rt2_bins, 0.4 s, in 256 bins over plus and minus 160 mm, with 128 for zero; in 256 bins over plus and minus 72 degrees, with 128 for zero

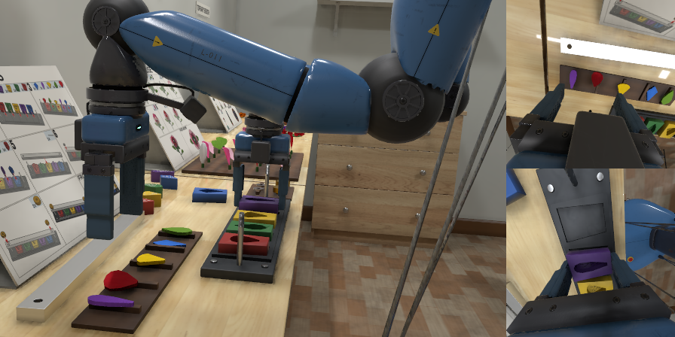R 360 -156 764, 0 0 -100, -100 0 0, 70. L 495 215 825, 0 0 -100, 0 -100 0, 94. Camera 264 846 1016, 11 -98 -19, -99 -12 5

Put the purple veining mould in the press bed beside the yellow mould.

0 128 128 125 128 128 128 82 128 128 128 128 128 128 0
